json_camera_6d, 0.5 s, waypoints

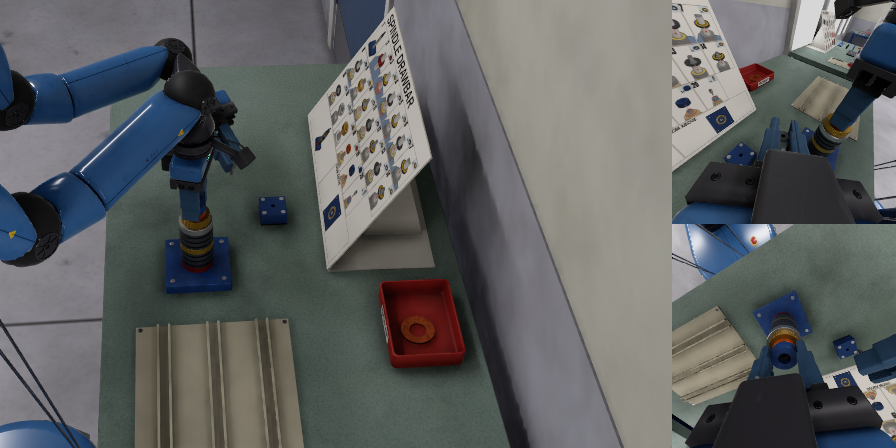R -230 -33 1632, -7 70 71, 14 -70 70, 35. L -175 -108 1709, 52 81 -27, -82 37 -44, 14. Base. Camera 2175, 6 -70 -71
{"right": {"position": [-0.230, -0.033, 1.632], "rotation": [-0.987, -0.150, 0.051, 0.143, -0.702, 0.697], "gripper": 0.035}, "left": {"position": [-0.175, -0.108, 1.709], "rotation": [0.255, -0.449, -0.857, -0.817, 0.373, -0.439], "gripper": 0.014}, "base": [0.000, 0.000, 0.000]}

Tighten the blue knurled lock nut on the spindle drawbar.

{"right": {"position": [-0.230, -0.032, 1.631], "rotation": [-0.369, -0.685, 0.629, 0.927, -0.224, 0.301], "gripper": 0.001}, "left": {"position": [-0.176, -0.108, 1.708], "rotation": [0.254, -0.445, -0.859, -0.819, 0.374, -0.436], "gripper": 0.000}, "base": [0.000, 0.000, 0.000]}
